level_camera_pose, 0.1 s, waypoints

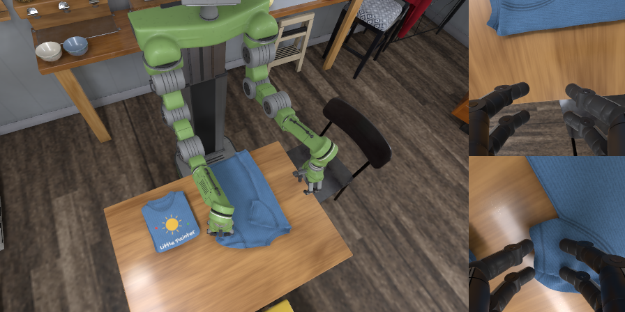R 15 1174 304, 0 100 0, 100 0 -1, 28, tips 18 -22 147, 18 22 147, -18 22 146, -18 -22 147. L 378 1035 470, 5 99 -9, -26 10 96, 40, tips 18 28 147, 18 -28 146, -18 -28 146, -18 28 146. Base. Camera 1205, 6 86 50, 100 -6 0
R504794326500600500600500499028t500500500i500500500m500500500r500500500 L595759367505599491474510596040t500500500i500500500m500500500r500500500 B500500500

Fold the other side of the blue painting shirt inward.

R504795326500600500600500499028r500500499 L595759367504599490474510596040 B499500500
